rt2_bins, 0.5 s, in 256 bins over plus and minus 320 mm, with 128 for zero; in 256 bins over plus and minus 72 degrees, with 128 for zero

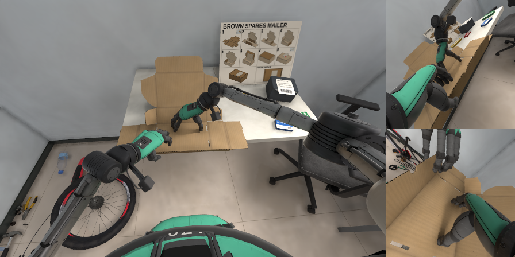R 503 -22 16, -4 3 -100, 6 100 3, 96, tips 16 -9 123, 21 104 125, 4 107 125, -12 107 122, -28 104 102. L 380 74 64, 24 -17 -96, -76 58 -29, 45, tips 14 -17 124, 21 -77 125, 4 -77 125, -12 -78 122, -27 -80 109. Base. Head -5 48. Camera 118 -7 535, 59 -6 -80, -9 -100 1

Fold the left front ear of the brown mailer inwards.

0 128 128 128 128 128 128 1 128 128 128 128 128 128 128 128 128 128 128 128 128 128 128 132 155 118 137 124 127 137 128 128 128 128 128 128 128 128 128 128 128 128 128 128 128 128 128 128 128 128
